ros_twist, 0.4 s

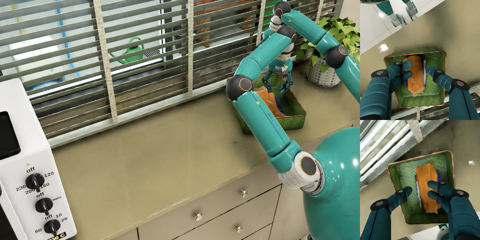R 663 -127 230, 13 7 -99, -52 -84 -13, 31, tips 0 -25 146, 12 23 146, -12 23 147. L 434 21 232, 1 -1 -100, 53 85 0, 30, tips 0 24 146, 12 -23 146, -12 -23 146. Base. Camera -438 972 1055, 68 -39 -62, -51 -86 -1

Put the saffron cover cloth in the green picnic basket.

right_twist: {linear: {x: -0.007, y: -0.002, z: 0.023}, angular: {x: 0.01, y: 0.00, z: -0.03}}
right_gripper: {position: 0.031}
right_thumb: {thumb_x: 0.000, thumb_y: 0.000, thumb_z: 0.000}
right_index: {index_x: 0.000, index_y: 0.000, index_z: 0.000}
right_middle: {middle_x: 0.000, middle_y: 0.000, middle_z: 0.000}
left_twist: {linear: {x: -0.010, y: 0.009, z: 0.022}, angular: {x: -0.01, y: -0.01, z: -0.04}}
left_gripper: {position: 0.031}
left_thumb: {thumb_x: 0.000, thumb_y: 0.000, thumb_z: 0.000}
left_index: {index_x: 0.000, index_y: 0.000, index_z: 0.000}
left_middle: {middle_x: 0.000, middle_y: 0.000, middle_z: 0.000}
cmd_vel: {linear: {x: 0.000, y: 0.000}, angular: {z: 0.000}}
